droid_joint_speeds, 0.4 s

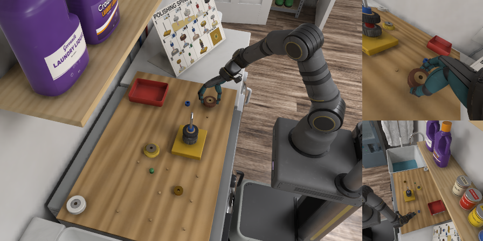R joints 14 29 -25 114 75 53 -89, 453 -124 42, -5 40 -92, 100 10 -2, 49, tips 13 9 105, 20 71 105, 5 71 105. Torso joints 540. Base. Camera 400 723 902, 13 -63 -76, -97 -23 3

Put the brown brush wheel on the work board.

[0.02, 0.04, 0.02, -0.01, 0.04, -0.01, -0.04, 0.57, 0.000, 0.000, 0.000, 0.000, 0.000, 0.000, 0.000, 0.000, 0.000, 0.000, 0.000, 0.000, 0.000]
